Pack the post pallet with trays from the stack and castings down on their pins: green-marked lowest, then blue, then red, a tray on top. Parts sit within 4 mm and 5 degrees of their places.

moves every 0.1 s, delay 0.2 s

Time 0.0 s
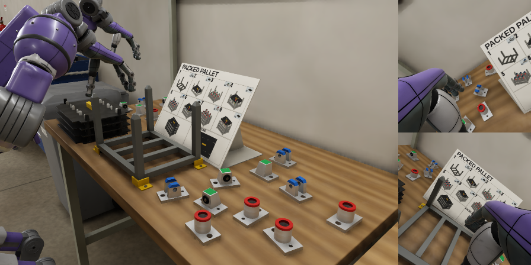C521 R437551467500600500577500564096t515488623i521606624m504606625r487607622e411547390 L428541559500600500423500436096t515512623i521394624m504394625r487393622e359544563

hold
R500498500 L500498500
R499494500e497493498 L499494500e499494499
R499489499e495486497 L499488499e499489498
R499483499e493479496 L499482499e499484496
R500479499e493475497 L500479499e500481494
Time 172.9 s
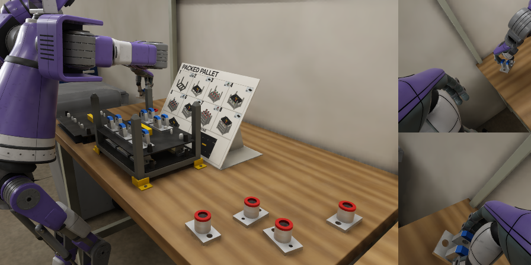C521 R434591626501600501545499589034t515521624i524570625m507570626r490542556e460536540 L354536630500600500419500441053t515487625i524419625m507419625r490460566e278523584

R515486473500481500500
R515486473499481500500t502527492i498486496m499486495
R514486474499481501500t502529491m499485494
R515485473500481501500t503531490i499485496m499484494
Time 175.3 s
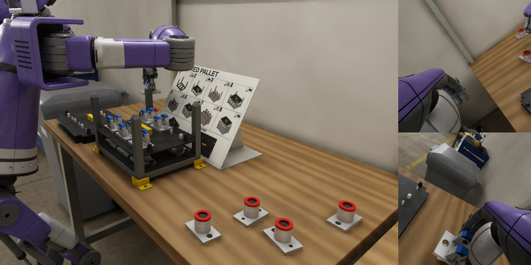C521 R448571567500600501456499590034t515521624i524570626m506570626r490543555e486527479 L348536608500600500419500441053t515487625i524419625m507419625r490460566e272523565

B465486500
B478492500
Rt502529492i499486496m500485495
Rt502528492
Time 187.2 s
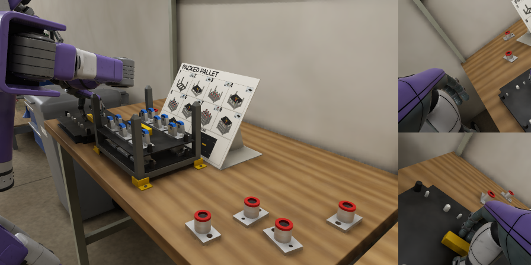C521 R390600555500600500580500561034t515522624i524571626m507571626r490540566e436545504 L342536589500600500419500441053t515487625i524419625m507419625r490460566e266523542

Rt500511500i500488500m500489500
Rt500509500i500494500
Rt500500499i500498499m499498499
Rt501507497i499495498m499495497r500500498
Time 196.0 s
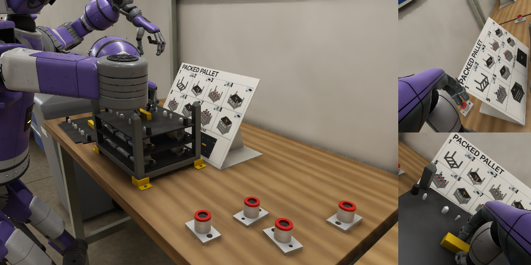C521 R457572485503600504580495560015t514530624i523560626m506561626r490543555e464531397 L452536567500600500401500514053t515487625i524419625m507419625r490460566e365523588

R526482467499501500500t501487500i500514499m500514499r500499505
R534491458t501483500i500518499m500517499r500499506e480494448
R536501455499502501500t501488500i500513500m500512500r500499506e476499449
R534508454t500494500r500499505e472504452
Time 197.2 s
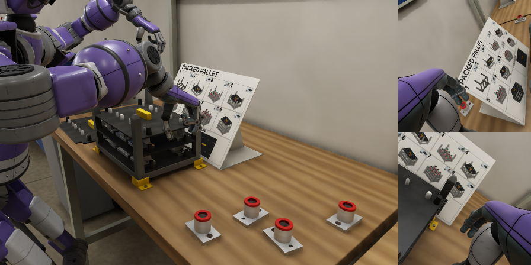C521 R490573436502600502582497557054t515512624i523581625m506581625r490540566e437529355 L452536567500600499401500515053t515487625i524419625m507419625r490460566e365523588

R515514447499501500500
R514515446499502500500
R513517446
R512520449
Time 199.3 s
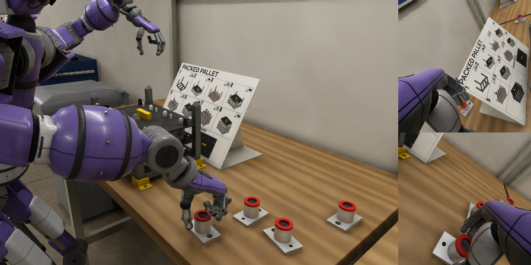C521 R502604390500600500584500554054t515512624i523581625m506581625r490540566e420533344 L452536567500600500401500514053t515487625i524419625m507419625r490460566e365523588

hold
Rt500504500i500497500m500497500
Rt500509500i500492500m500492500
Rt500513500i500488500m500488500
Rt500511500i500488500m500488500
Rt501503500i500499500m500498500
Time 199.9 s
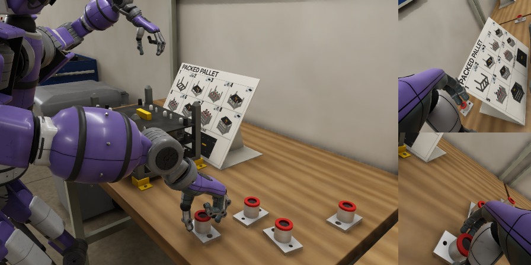C521 R502605390500600500584500554048t515515624i523578625m506578625r490540566e420533344 L452536567500600500401500515053t515487625i524419625m507419625r490460566e365523588

R500500500t501513497i499496499m500496498r500500498
Rt503528491i499489497m500489495r500500497
Rt504535486i498483495m500484493
Ri498483495r500500497
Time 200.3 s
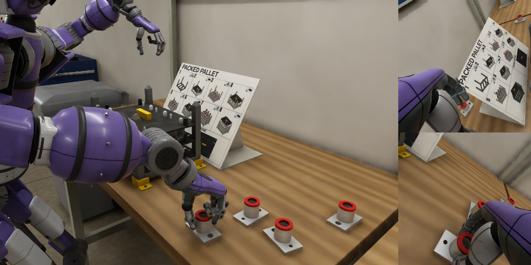C521 R502605390500600500584500554031t515524624i523571625m506570625r490540566e420533344 L452536567500600500401500514053t515487625i524419625m507419625r490460566e365523588

Ri498480494m499482493r500500497
R500498500t502523492i498484496m499485495
R500488500t501522493m500486496r500500497
R500475501t501520494i498486497m500489497
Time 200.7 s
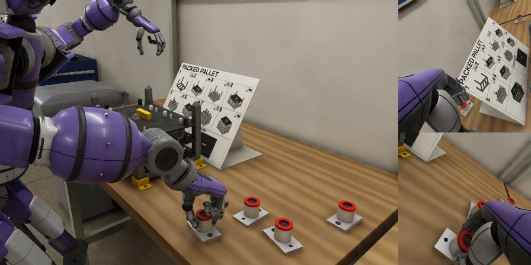C521 R502605390500600500584500554026t516529623i524570625m506569624r490540562e420533344 L452536567500600500401500514053t515487625i524419625m507419625r490460566e365523588

R499461504t500520494i499488497m500490497r500501497
R496453509500499500500t500517495i499490498m500492497
R494450516t500517495i499491498m500493497r500501498
R491452524r500501498
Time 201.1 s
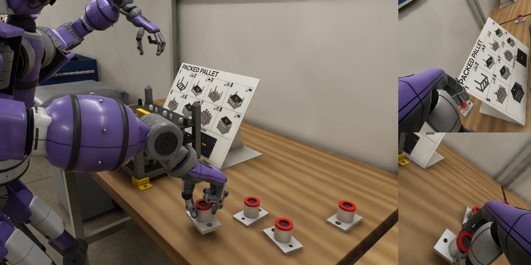C521 R502596391500600500584500554027t516526624i523569625m505567625r490541558e419531343 L452536567500600500401500514053t515487625i524419625m507419625r490460566e365523588

R488459532500499501500t501518495i499490497m500492497
R485466540t501519494i499489497m500491497r500501499
R483474545500498500500t501521494i499488497m500490497e514494506
R482479547t501522493m500490496
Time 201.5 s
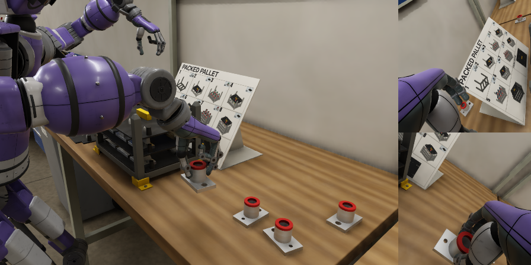C521 R499576400500600500584500554027t515526624i524569625m506568625r490542556e418527343 L452536567500600500401500514053t515487625i524419625m507419625r490460566e365523588

R481483549
R480486550501499501500
R481487550501498501500
R481489550
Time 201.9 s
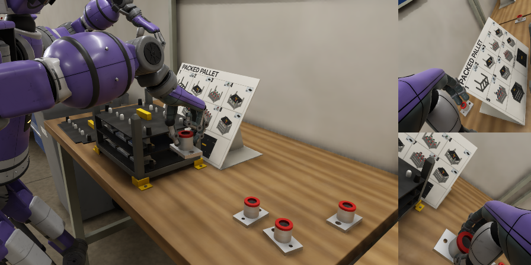C521 R491567419501600499583500556027t515527624i524569625m506567625r490543556e425526346 L452536567500600500401500514053t515487625i524419625m507419625r490460566e365523588

R481490551500499500500t502521494e535495527
R480490551500499500500e535493530
R480490551500498500500e535492535
R481490551e535494541
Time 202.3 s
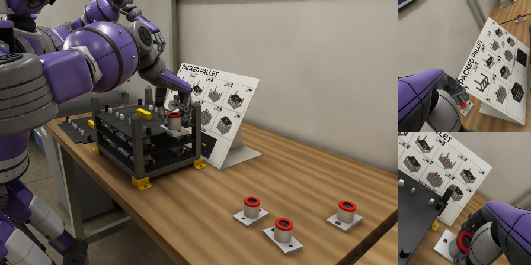C521 R483562440500600500582500557027t515527624i524569625m506567625r490543556e439525355 L452536567500600500401500514053t515487625i524419625m507419625r490460566e365523588

R480491552t502519494i498489497m500492497e534491545
R480491552500499500500
R480491551
R480492551500498500500
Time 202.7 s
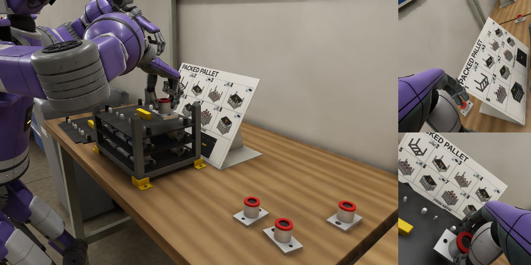C521 R475559461500600500581500559027t515526624i524569625m506567625r490543556e453522372 L452536567500600500401500514053t515487625i524419625m507419625r490460566e365523588

R480492551t501520494m500491497
R480493551e514489556
R480495551501499500500e509489555
R480497551e505492555
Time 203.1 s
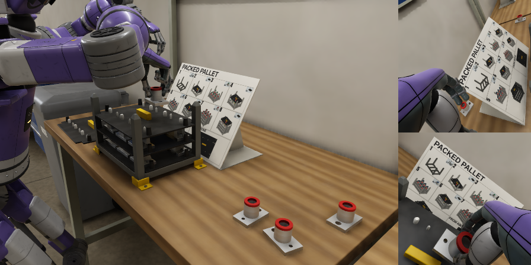C521 R467555483500600500580500560027t515526624i524569625m506567625r490543556e463518394 L452536567500600500401500514053t515487625i524419625m507419625r490460566e365523588

R481504548500498500500e501497553
R484510542e499502544
R489518529e498507532
R494520515
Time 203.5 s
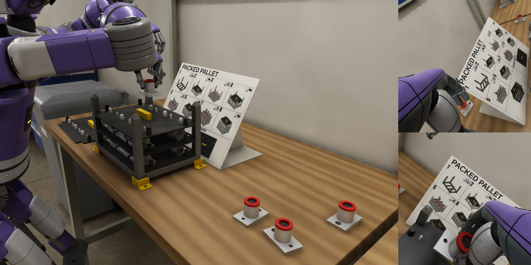C521 R459555503500600500579500561027t515526624i524569625m506567625r490543556e465515417 L452536567500600500401500514053t515487625i524419625m507419625r490460566e365523588

R498514504
hold
hold
hold
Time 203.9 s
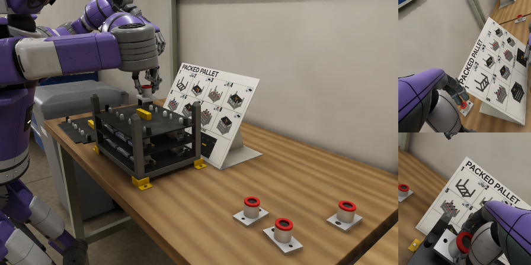C521 R455562512500600499579501562027t515526624i524569625m506567625r490543556e465518426 L452536567500600500401500515053t515487625i524419625m507419625r490460566e365523588

R500505499501496500500
R500511498502492500500
R500514498
R500512499501497500500
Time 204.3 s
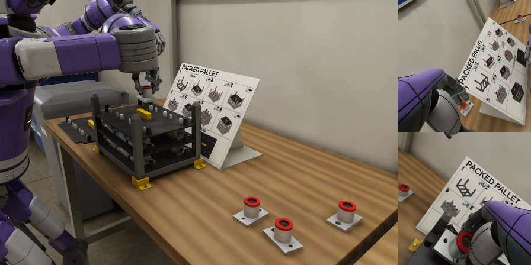C521 R455562512500600500577500563027t515526624i524569625m506567625r490543556e465519425 L452536567500600500401500514053t515487625i524419625m507419625r490460566e365523588

R500511500
R500510500500500500500
R500507500
hold
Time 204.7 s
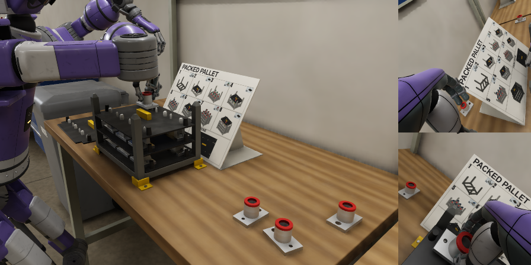C521 R455568511500600502573499568026t515526624i524569625m506567625r490543556e466523423 L452536567500600500401500514053t515487625i524419625m507419625r490460566e365523588

hold
Rt501510498i499494499m500496499 L512509511500502500500t500501500i500499500m499499500
R500500500t500499500i500499500m500499500 L524519521500504500500
R501499500i500501500m500501500 L534526529500505500500
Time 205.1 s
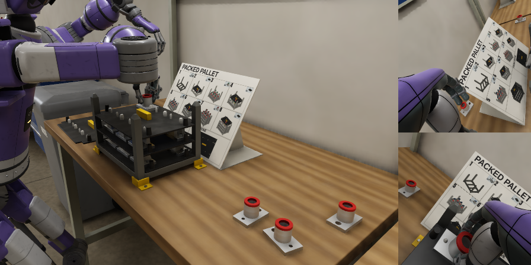C521 R455569511500600502574499568026t515526624i524569625m506567625r490543556e466524423 L452536567500600500401500514053t515487625i524419625m507419625r490460566e365523588

R501497500t500499500i500502500m500502500 L538529531500505500500
R500488499t500499500i500502500m500503500 L542530529501506499500
R500477496t500498500i500503500m500503500 L543531525501506499500
R503467485500501500500t500491500i500508500m500508500r500499504e499478488 L546532520501506499500
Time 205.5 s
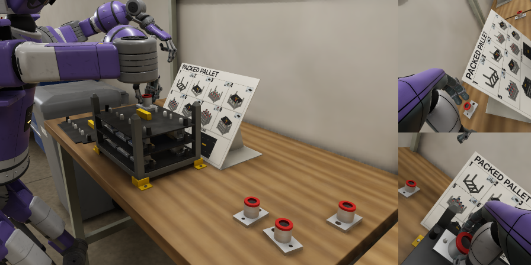C521 R455569511500600502574499568030t515524624i524570625m506568625r490543556e466524423 L464545578499600499402499521054t515488625i524419625m506418625r490460566e371520588

R506462473500503500500t500491500i500509500m500509500r500498506 L548532514500506499500
R509465460500504500500i500506500r500497507 L549532507501506499500e548493489
R509474453499503501500i500502500r500499506 L548533502501505499500
R510481447499503501500m501501500r500500504 L546536500501505499500
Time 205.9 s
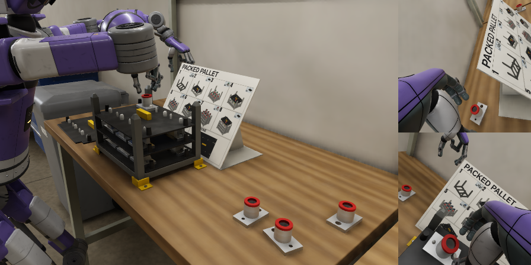C521 R457557505500600502575499566044t515518624i524578626m506576625r490542559e466516417 L482558586499600499405500530054t515488625i524419625m506418625r490460566e388517587

R511487445499503500500t500499500r500500503 L542541498500506499500
R512490444499504500500e485499442 L533546498501506499500
R511492445499504501500r500500501e480499443 L522547498501505499500
R510492445499504501500 L512542499501504499500
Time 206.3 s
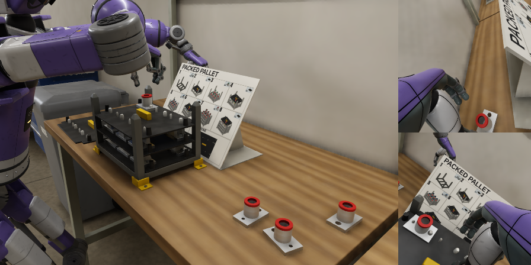C521 R461548484500600502578499563050t515515624i524580626m506579625r490540565e463514396 L501573586499600499407500538054t515488625i524418625m506418625r490460566e409519579

R511493444499503500500 L505533500500503499500
R511494444499503500500 L501518500
R511494444500504500500
R511494444500504501500 L500500500
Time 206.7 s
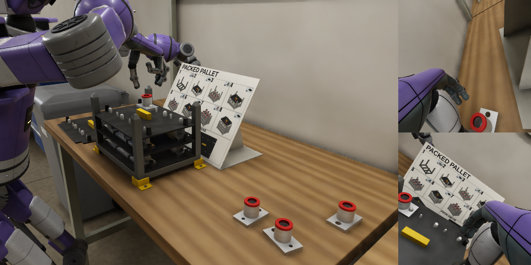C521 R465545461500600501581499558050t515514624i524580626m507579625r490540566e453515373 L507590586500600500410500543054t515488625i524418625m506418625r490460566e420529573

R511495445499504501500
R511494444499504500500
R511494444499504500500
R511494444499503500500
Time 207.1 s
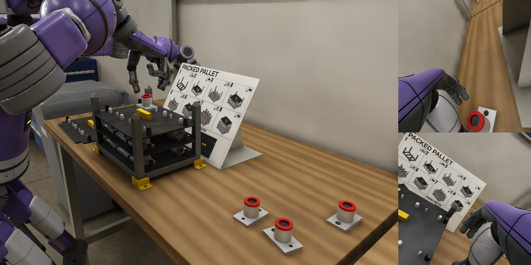C521 R470542438500600501584500554050t515514624i524580626m507579625r490540566e436518354 L507592586500600500410501544054t515488625i524418625m506418625r490460566e420530573

R511495445500503500500
R511494445500504500500
R511494445499504500500
R511494446499503500500
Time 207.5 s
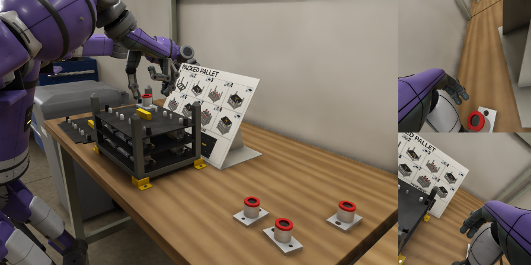C521 R474540415500600501587499550050t515514624i524580626m507579625r490540566e418521343 L507592586500600500410501544054t515488625i524418625m506418625r490460566e420530573

R510495451499503500500
R508496459500503501500
R506497469
R504498484499501500500
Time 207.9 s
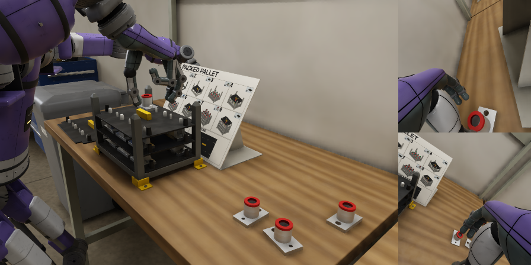C521 R479537393500600500589500546050t515514624i524580626m507579625r490540566e405521339 L507592586500600500410501544054t515488625i524418625m506418625r490460566e420530573

hold
R500500500
hold
L500502500
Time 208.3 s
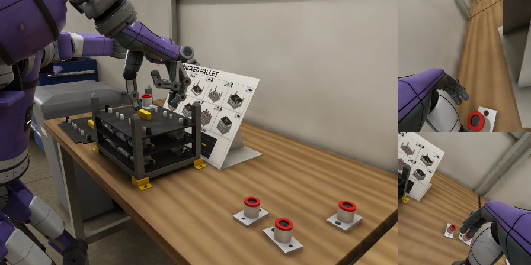C521 R481536384500600500590500544050t515514624i524580626m507579625r490540566e403521338 L507592586500600500410500544054t515488624i524418625m506418625r490460566e420530573

L501512500
L502523500501501501500
L502527500
L501523499500500500500
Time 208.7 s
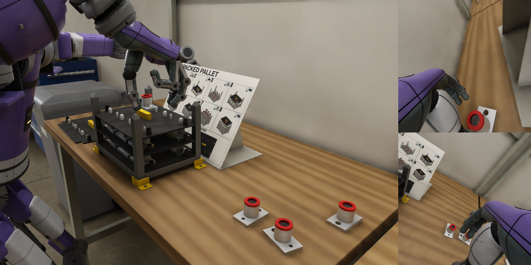C521 R480536384500600500590500544050t515514624i524580626m507579625r490540566e403521338 L507593586500600500410501544054t515488625i524418625m506418625r490460566e420531572

L500517500
L500511501
L500506500
hold
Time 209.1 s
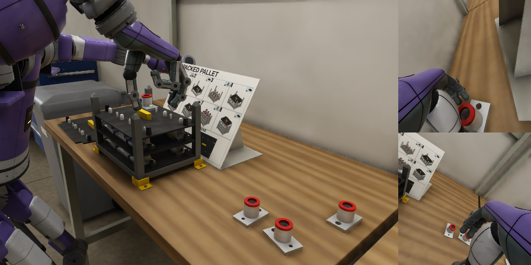C521 R480537384500600500590500544050t515514624i524580626m507579625r490540566e403521338 L508603586500600500410500544054t515488625i524418625m506418625r490460566e423537569

hold
hold
Lt500494500i500506500m500506500
Lt500489500i500511500m500511500
Lt500488500i500512500m500512500
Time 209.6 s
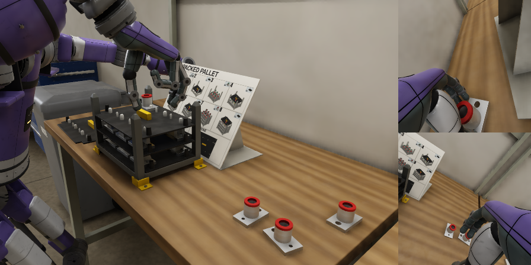C521 R480536384500600500590500544050t515514624i524580626m507579625r490540566e403521338 L508604586500600500410500544054t515488625i524419625m506418625r490460566e424538568

Lt500493500
Lt501491498i499505499m500504498r500500499
Lt502479493i498509497m500508496r500500497
Lt504466487i498516495m500515494
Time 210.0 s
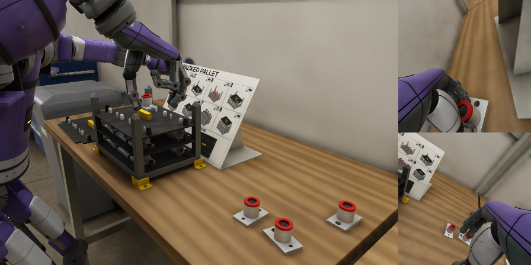C521 R480536384500600500590500544050t515514624i524580626m507579625r490540566e403521338 L508604586500600500410500544031t515477625i524431625m506430625r490460566e424538568

Lt504466486i498518494m500516494r500500497
Lt504465485i498521493m500518493r500500497
Lt502472490i497518495m499515495
L500493500t501477493i497515496m499512496r500500497
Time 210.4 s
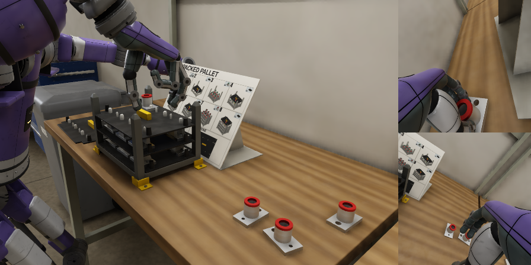C521 R480536384500600500590500544050t515514624i524580626m507579625r490540566e403521338 L508604586500600500410500544026t516472623i524431625m506432624r490460562e424538568

L500480500t501479494i497513497m499511497r500499497
L500464500500499500500t501482495i499511498m500508498e491476511
L499452499500498500500t501483495i499510498m501507498r500499498e488469513
L499445499500497500500t501483495r500499498e488467512
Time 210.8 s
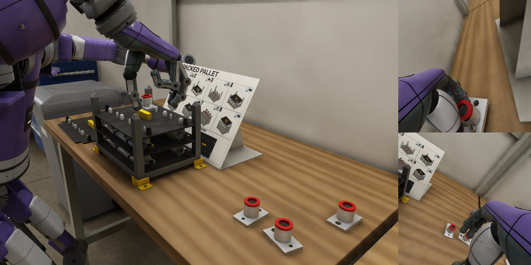C521 R481536384500600500590500544050t515514624i524580626m507579625r490540566e403521338 L508599586500600500410500544027t515474624i523432625m505433624r490459559e423536570

L499443498500497500500e489469509
L499445498500497500500r500499499
L499442497500497500500t501482495r500499499
L498444495500497500500
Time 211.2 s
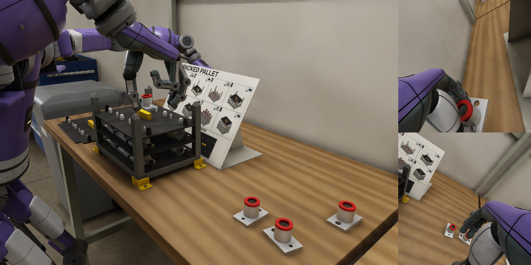C521 R480537384500600500590501544050t515514624i524580626m507579625r490540566e403521338 L508577585500600500408500540027t515474624i524431625m506432625r490458557e418523574

L498443493499497500500
L496445491499497500500e494472498
L495445488500497500500
L493446483500497500500
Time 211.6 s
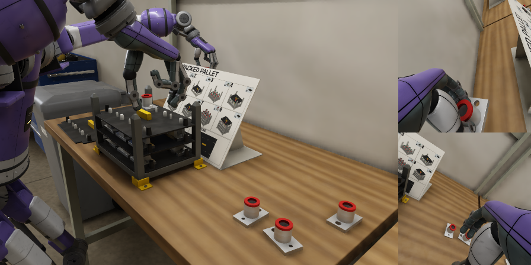C521 R480536384500600500590500544050t515514624i524580626m507579625r490540566e403521338 L507554583500600500407500536027t515474624i524431625m506432625r490457556e415513575

L490452476500497501500
L486461468500497501500
L482472458500497500500
L479487452500496500500e478488507
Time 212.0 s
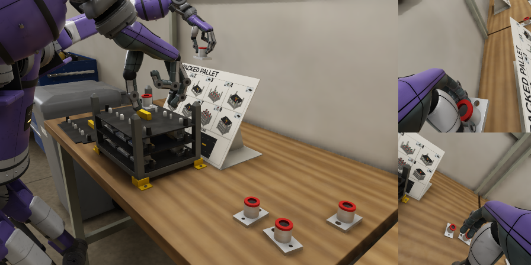C521 R480537384500600500590501544050t515514624i524580626m507579625r490540566e403521338 L503533575500600500405500532027t515474624i524431625m506432625r490457556e411503575

L479499449500497500500
L479508450499497501500
L479512450499497500500
L479516450499497500500
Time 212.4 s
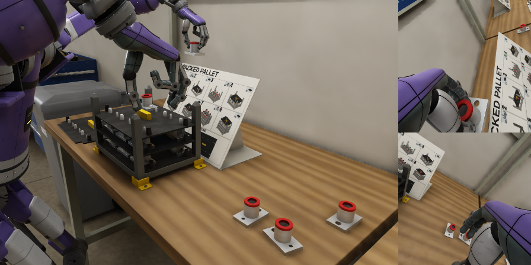C521 R480537384500600500590500544050t515514624i524580626m507579625r490540566e403521338 L495529555500600501404500527027t515474624i524431625m506432625r490457556e403498577

L479516451499497500500
L479517450499497501500
L480517451500497501500
L480518452500497500500
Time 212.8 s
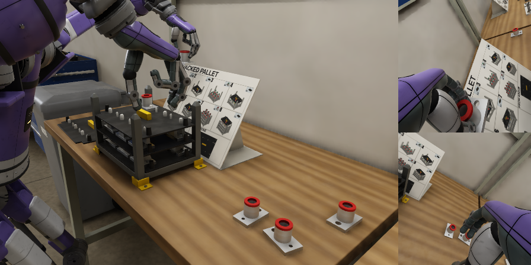C521 R480536384500600500590500544050t515514624i524580626m507579625r490540566e403521338 L486535535500600501403500522027t515474624i524431625m506432625r490457556e399498579

L479519451499497500500
L479520451499497500500
L480522452499497501500
L481526455500497501500
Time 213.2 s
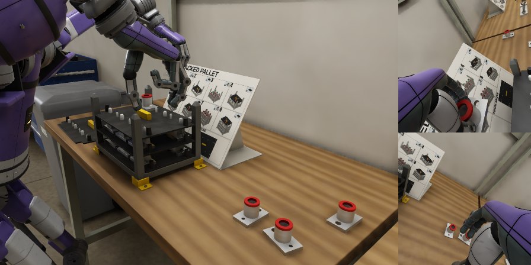C521 R480536384500600500590501544050t515514624i524580626m507579625r490540566e403521338 L478543515500600500402500518027t515474624i524431625m506432625r490457556e403496576

L484529462500497500500
L488531471499497500500e524498483
L493529484e518504488
L497521493499499500500e511505494
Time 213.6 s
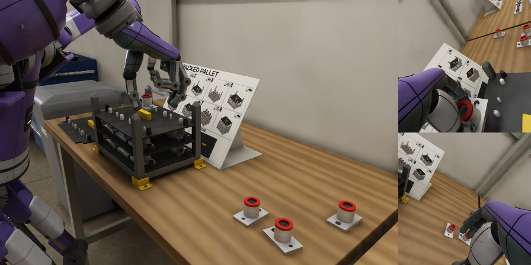C521 R480537384500600500590501544050t515514624i524580626m507579625r490540566e403521338 L470554497500600501401500514027t515474624i524431625m506432625r490457556e413493569

L499511498
hold
hold
hold
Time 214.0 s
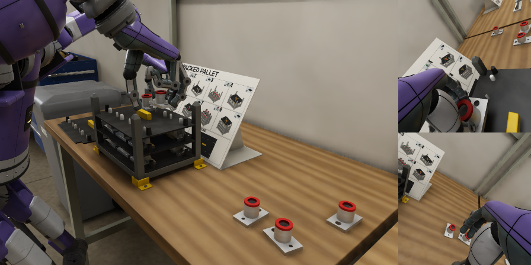C521 R481536384500600500590500544050t515514624i524580626m507579625r490540566e403521338 L469562494500600500401500512027t515474624i524431625m506432625r490457556e418494566

L498502501501503499500
L497505502501505498500
L497507502501504499500
L499508501
L500509500
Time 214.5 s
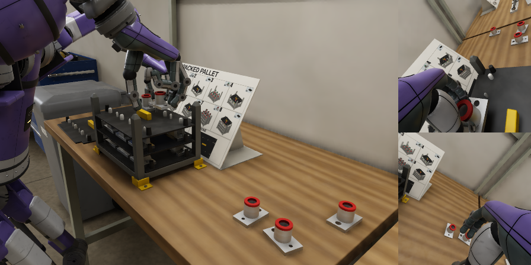C521 R480537384500600500590500544050t515514624i524580626m507579625r490540566e403521338 L469563494501600501401501516027t515474624i524431625m506432625r490457556e418495567

L500511500
L500511500
L500510500
L500507500t501483495i499511497m499508497
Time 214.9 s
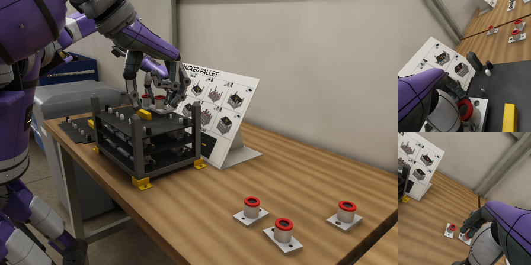C521 R480537384500600500590500544050t515514624i524580626m507579625r490540566e403521338 L468567495501600501402501517027t515474624i524431625m506432625r490457556e419497568

hold
hold
Lt501486497i499508498m500506498
L500500500t500495499i500503499m500502499
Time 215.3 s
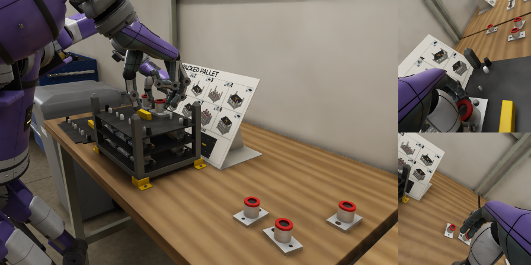C521 R480536384500600500590500544050t515514624i524580626m507579625r490540566e403521338 L468569495502600501402501517027t515474624i524432625m505433625r490457556e420499568

Lt500501500i500499500m500499500
L500498500t500501500i500498500m500498500
L499489501t500501500i500498500m500498500
L499477502t500502500i500498500m500498500e490486501
L499463505t500505500i500495500m500495500r500501502e482480504
L498455511500499500500t500511500i499489500m500489500r500501505e475481508
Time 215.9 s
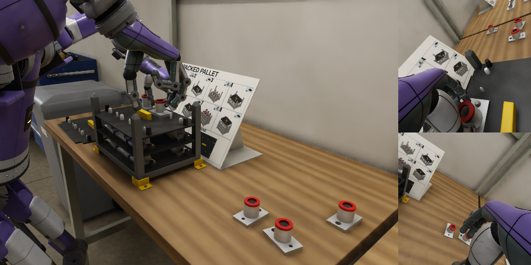C521 R481537384500600500590501544050t515514624i524580626m507579625r490540566e403521338 L468566495501600501402501517031t514476624i525429625m505430625r490457556e419498568

L495460525500498500500m501490500r500501505e467494518
L492470539500498500500i499494500r500501506e462513528
L490487550r500501505
L490503553500499501500r500501504
